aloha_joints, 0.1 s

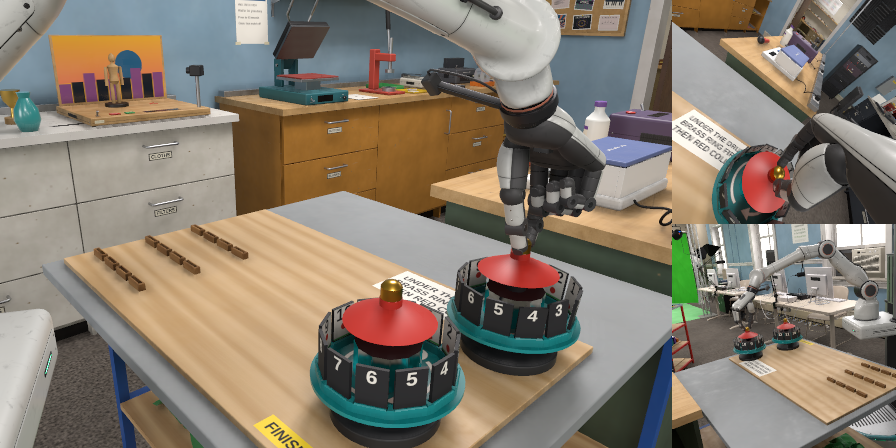R joints -1 37 73 8 45 -48, 809 79 193, -3 -4 -100, 91 42 -4, 7, tips 16 46 176, 24 86 179, 9 63 102, -14 59 91, -31 57 82. Torso joints 518. Base. Camera 335 -515 465, 29 89 -34, 95 -31 2
[-0.019, 0.645, 1.280, 0.146, 0.785, -0.839, 0.05, 0.016, 0.046, 0.176, 0.024, 0.086, 0.179, 0.009, 0.063, 0.102, -0.014, 0.059, 0.091, -0.031, 0.057, 0.082, 0.518, 0.000, 0.000, 0.000]

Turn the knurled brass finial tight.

[-0.019, 0.642, 1.283, 0.146, 0.783, -0.835, 0.00, 0.022, 0.049, 0.175, 0.023, 0.083, 0.177, 0.009, 0.063, 0.101, -0.014, 0.059, 0.090, -0.030, 0.057, 0.082, 0.518, 0.000, 0.000, 0.000]
